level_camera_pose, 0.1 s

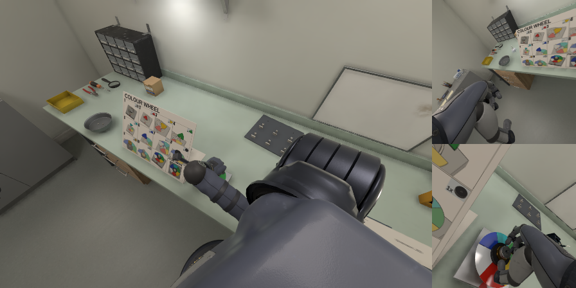R -16 632 327, 0 100 0, 57 0 82, 22, tips 16 21 107, 17 72 108, 7 43 73, -10 41 63, -21 38 57. L -481 366 95, 0 100 0, 38 0 -93, 31, tips 16 -15 107, 16 -79 108, 6 -44 74, -10 -40 66, -21 -39 59. Head -45 52. Camera 702, 0 79 62, 100 0 0
R496658332500600500557500582022t500500500i500500500m500500500r500500500l500500500 L380592274500600500538500407031t500500500i500500500m500500500r500500500l500500500 E500500

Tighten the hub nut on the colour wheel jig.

R496658332500600500512500599022m500500501r500499503 L380591274500600500538500407032i499500500m500500499
